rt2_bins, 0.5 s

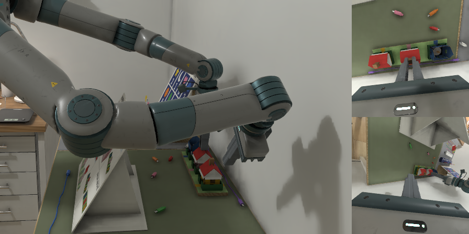R 690 -318 1021, -5 65 -76, -5 75 65, 0. L 728 87 903, 0 0 -100, 2 100 0, 13. Base. Camera 393 -1230 1412, 17 94 -29, 99 -16 5

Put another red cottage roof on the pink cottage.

0 128 128 128 128 128 128 255 129 127 128 127 128 128 238 128 128 128
